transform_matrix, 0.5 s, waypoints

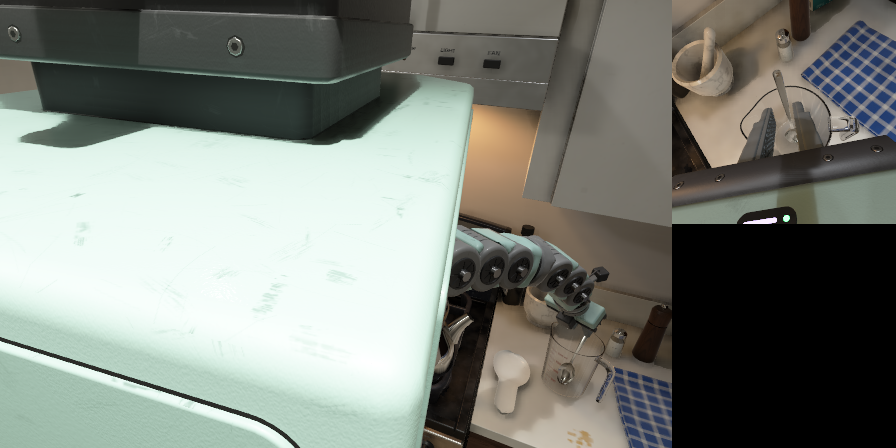R 800 -437 1098, 53 -40 -75, -61 -79 -1, 24. Base. Camera -173 -100 1739, 87 26 -42, 30 -95 4
matrix: 0.593 -0.607 0.530 0.800 -0.457 -0.795 -0.399 -0.437 0.663 -0.006 -0.749 1.098; gripper: 0.024
base: 0.000 0.000 0.000

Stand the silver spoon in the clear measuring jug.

matrix: 0.603 -0.605 0.520 0.778 -0.457 -0.796 -0.396 -0.419 0.653 0.001 -0.757 1.132; gripper: 0.080
